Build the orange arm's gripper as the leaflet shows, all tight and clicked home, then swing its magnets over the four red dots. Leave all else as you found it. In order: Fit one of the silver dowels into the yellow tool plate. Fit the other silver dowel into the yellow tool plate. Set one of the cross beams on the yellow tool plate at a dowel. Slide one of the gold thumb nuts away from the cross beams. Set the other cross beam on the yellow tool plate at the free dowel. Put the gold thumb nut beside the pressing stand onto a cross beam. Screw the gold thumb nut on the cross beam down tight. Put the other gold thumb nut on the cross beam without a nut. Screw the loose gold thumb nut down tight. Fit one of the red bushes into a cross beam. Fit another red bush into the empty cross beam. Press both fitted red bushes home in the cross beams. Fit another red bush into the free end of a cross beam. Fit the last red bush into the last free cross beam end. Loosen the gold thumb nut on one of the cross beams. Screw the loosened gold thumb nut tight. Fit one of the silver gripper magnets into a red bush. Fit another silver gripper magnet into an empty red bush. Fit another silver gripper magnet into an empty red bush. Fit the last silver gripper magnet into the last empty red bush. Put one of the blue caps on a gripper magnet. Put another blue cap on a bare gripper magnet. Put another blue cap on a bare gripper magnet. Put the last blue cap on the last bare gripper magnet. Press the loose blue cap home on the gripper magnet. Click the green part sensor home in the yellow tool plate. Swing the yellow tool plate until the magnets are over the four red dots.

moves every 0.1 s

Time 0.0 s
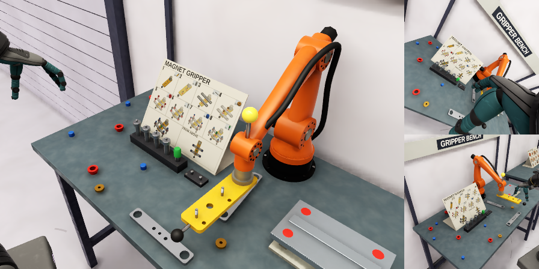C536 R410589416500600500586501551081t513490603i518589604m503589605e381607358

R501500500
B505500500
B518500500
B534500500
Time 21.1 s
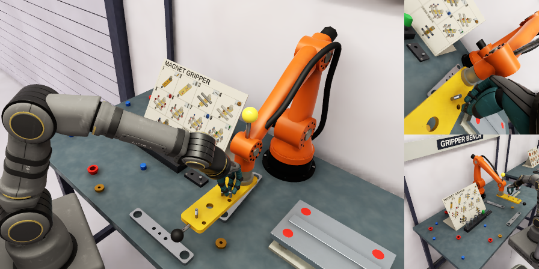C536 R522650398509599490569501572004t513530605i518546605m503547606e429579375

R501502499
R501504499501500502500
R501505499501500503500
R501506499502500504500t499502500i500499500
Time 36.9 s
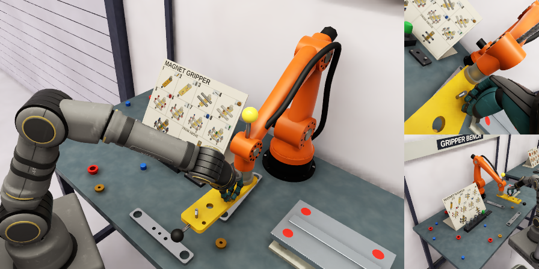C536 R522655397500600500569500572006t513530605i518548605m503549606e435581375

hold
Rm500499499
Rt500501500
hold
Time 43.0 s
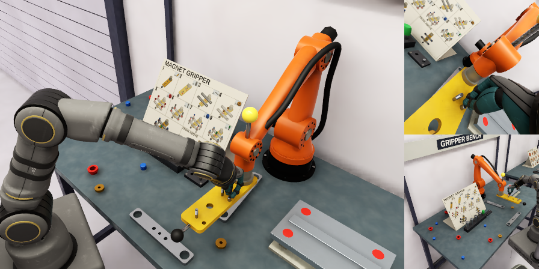C536 R523653398500600500569500572000t511542602i518539604m503540604e434580375

R501503499
R500504500t506527482
R500504500
R500505500
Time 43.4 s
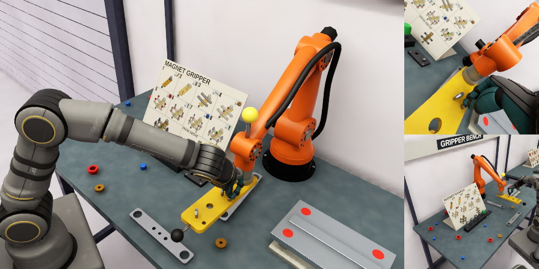C536 R523654398500600500569500572000t511542602i518539604m503540604e435581375

R500507499
R500508499
hold
R500509499
hold
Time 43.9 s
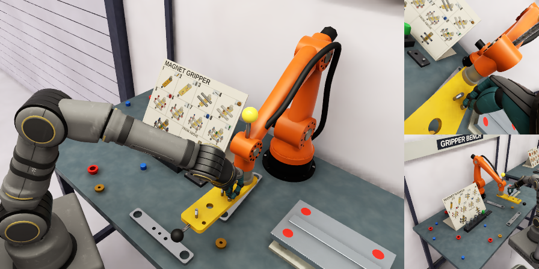C536 R523654398500600500569499572000t511542602i518538603m503540604e435581375

hold
hold
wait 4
R500507498
R499504498
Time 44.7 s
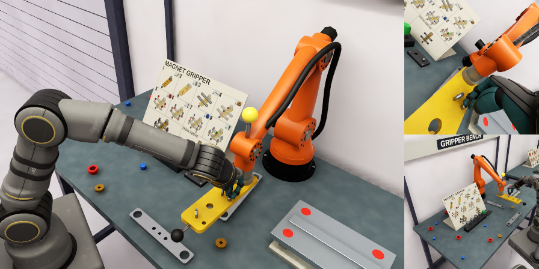C536 R523654398500600500569499572000t511542602i518538603m503540604e435581375

R499501498
R499497499
R500494500
R501492501
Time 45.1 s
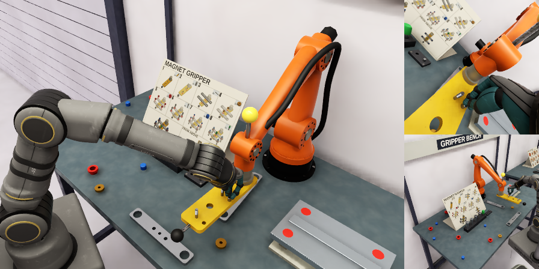C536 R523653397500600500569500572000t511543602i518538603m503540604e434581375

R501493500
R501495500
hold
hold
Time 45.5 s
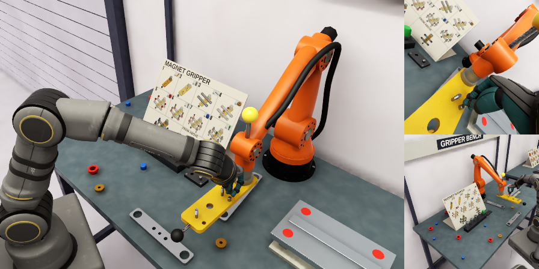C536 R523651397500600500569500572000t511543602i518538603m503540604e434580375

hold
hold
R497492500t506523485i498485491m501492495
R494485500t503507495i499497497m501501498
R488475502t502488501i501511501m500512501
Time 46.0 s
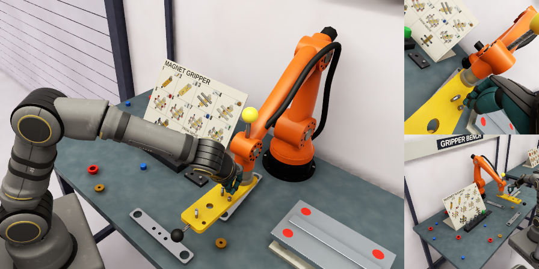C536 R522649398500600500569500572000t512542602i518539604m505541604e432580375

R483472505t501481502i501517502m499514501
R477477516t501481504i501514502m499511502
R473486528i499509501m500507501
R470496540
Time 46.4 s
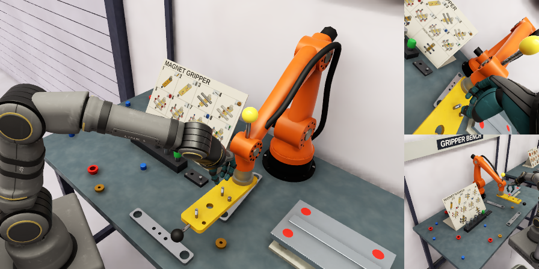C536 R515641402500600500569500572017t513525604i519555605m504554605e425577373

R469502547m500502500
R469504550
R470505551
R472507550
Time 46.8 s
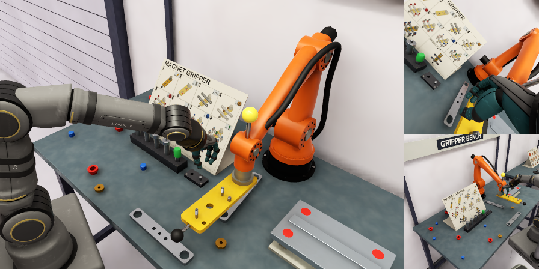C536 R506642415500600500569500572020t513523605i518556605m504556605e418576373

R476511548
R483519544
R490527540
R498537535
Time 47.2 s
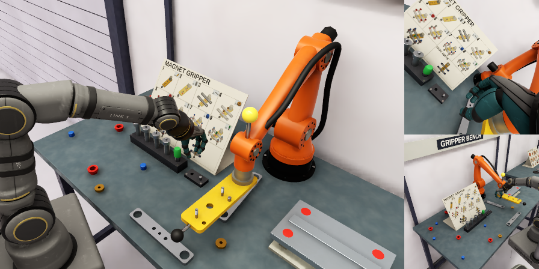C536 R498646431500600500569501572020t513523605i518556605m504556605e418576375

R504543532
R509547529
R511549528
R512552524
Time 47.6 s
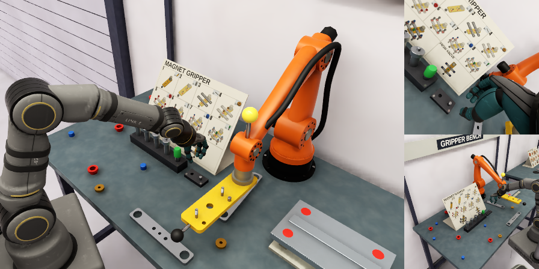C536 R500662443499600500569501572020t513523605i518556605m504556605e427579383

R513554520
R511549513
R508542508
R505529503
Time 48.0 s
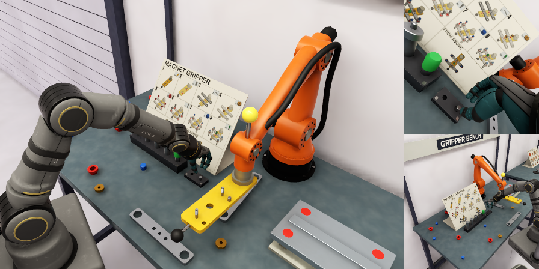C536 R503679449499600499569501572020t513523605i518556605m504556605e438586390

R503519500
R502510499
hold
hold
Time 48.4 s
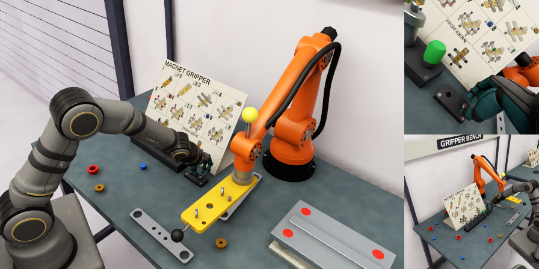C536 R504684449500600500569501572020t513523605i518556605m504556605e441588390

hold
hold
R499500499
R499502498
R499503498
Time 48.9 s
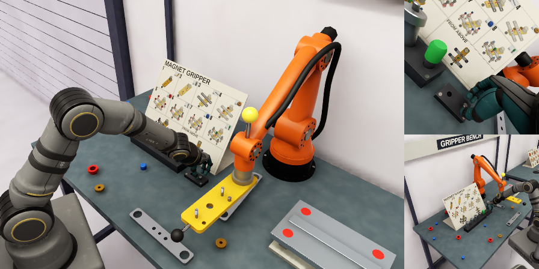C536 R503685449500600500569500572020t513523605i518556605m504556605e442588390

R499505498
R499505498
R499505499
R499505499
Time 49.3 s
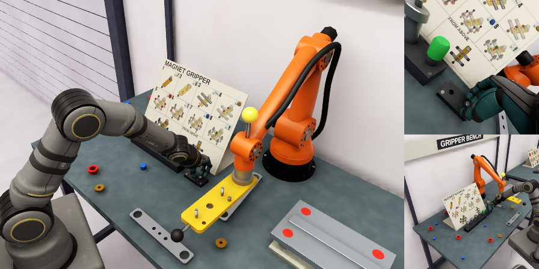C536 R503686448500600500569500572020t513523605i518556605m504556605e442588389

R500505500
R500504499
hold
hold
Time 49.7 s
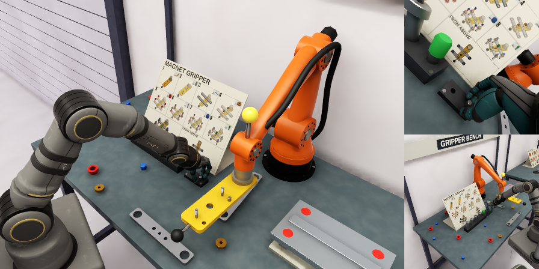C536 R503688448500600500569500572020t513523605i518556605m504556605e443589389

R500500500
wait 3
R501499500
R501499501
hold
R501499501
hold
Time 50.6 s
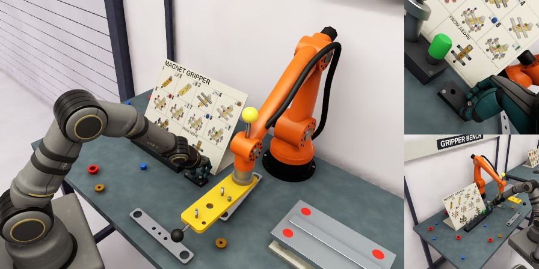C536 R503688449500600500569500572020t513523605i518556605m504556605e443589389

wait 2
Rt500504500i500498500m500498500
Rt500507500i500495500m500496500
Rm500496500
Rt500506500i500495500m500495500
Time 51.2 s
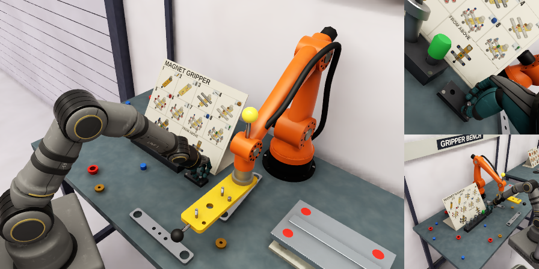C536 R503688449500600500569500572014t513527605i518553605m504553605e443589390

Ri500496500m500495500
Rt500503499i500499500m499500500
Rt500507498i500496499m500499500
Rt500500499i500499500m500498500
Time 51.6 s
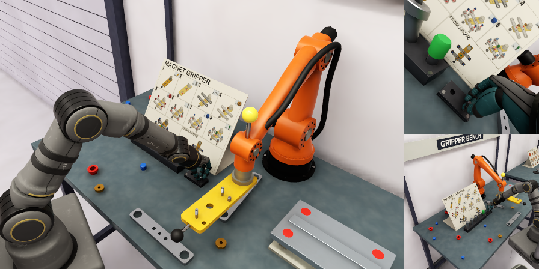C536 R503688449500600500569500572005t513532604i518549605m503550605e443589390

Rt500500499m500499500
Rt500503499i500498499m500498499
Rt501507498i500496499
Rt500504499i500498499m500500499
